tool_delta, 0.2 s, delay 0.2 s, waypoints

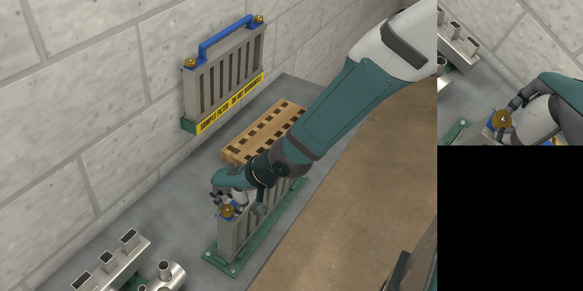R 24 647 512, 0 100 0, -81 0 58, 11, tips 15 28 124, 17 64 125, 7 45 63. Base. Camera 844, 0 67 74, 100 0 0

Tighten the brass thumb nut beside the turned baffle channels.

R503500500500502503489t503528489i503470487m500500499 B500500500
